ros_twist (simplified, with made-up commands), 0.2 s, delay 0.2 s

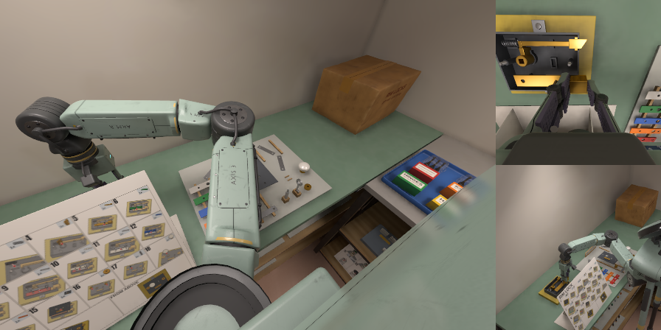R 686 149 94, 0 0 -100, 1 -100 0, 29. Base. Head -30 48. Camera 224 -39 544, 58 -34 -74, -50 -87 0

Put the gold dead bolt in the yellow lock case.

twist: {linear: {x: -0.001, y: 0.007, z: -0.014}, angular: {x: 0.00, y: 0.00, z: 0.00}}
gripper: {position: 0.019}
cmd_vel: {linear: {x: 0.000, y: 0.000}, angular: {z: 0.00}}
head: {pan: 0.00, tilt: 0.00}
